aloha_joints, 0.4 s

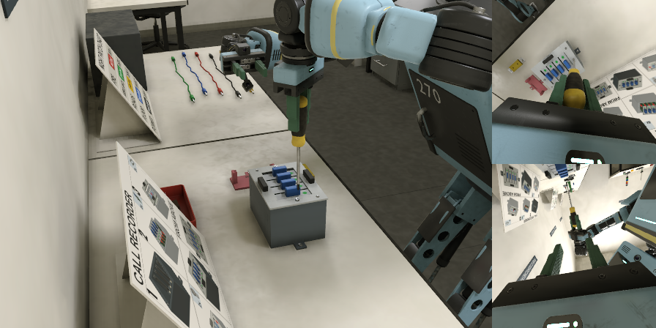R joints 61 60 -32 96 -26 70 -79, 478 -243 276, -1 100 0, -100 -1 0, 44. L joints 139 25 -99 97 -68 89 22, 477 85 285, 0 0 -100, 74 67 0, 29. Torso joints 426. Base. Camera 794 965 702, -20 -85 -48, -97 25 -4
[2.427, 0.433, -1.730, 1.689, -1.183, 1.551, 0.390, 0.26, 1.070, 1.051, -0.558, 1.670, -0.461, 1.222, -1.381, 0.40, 0.426, 0.000, 0.000, 0.000]

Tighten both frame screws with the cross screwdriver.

[2.411, 0.416, -1.741, 1.691, -1.199, 1.540, 0.402, 0.00, 1.069, 1.051, -0.558, 1.670, -0.461, 1.223, -1.382, 0.40, 0.426, 0.000, 0.000, 0.000]
